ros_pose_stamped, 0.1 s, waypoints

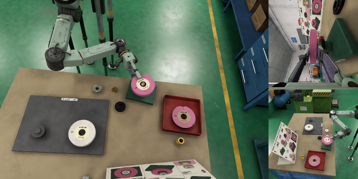R 541 501 92, 77 64 0, 0 0 -100, 20. Camera 1104 543 951, -49 -5 -87, -22 97 7
pose: {position: {x: 0.5412, y: 0.5006, z: 0.0919}, orientation: {x: -0.642, y: 0.300, z: -0.299, w: 0.639}}
gripper: {position: 0.0198}

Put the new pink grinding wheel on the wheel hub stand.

pose: {position: {x: 0.5412, y: 0.5003, z: 0.0802}, orientation: {x: -0.635, y: 0.301, z: -0.305, w: 0.643}}
gripper: {position: 0.0003}
